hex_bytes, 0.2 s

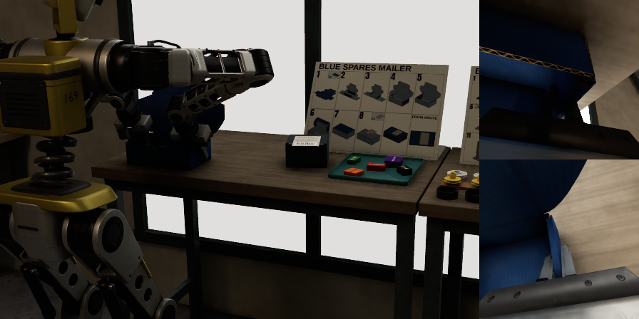R -130 514 1923, 25 79 56, 91 0 -41, 9. L -315 509 2013, 21 87 46, -91 1 41, 18. Base. Camera 541, -1 27 96, 100 3 0

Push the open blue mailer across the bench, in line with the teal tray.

800800800800800800FFF8388028558027FD7F4EBA800800800
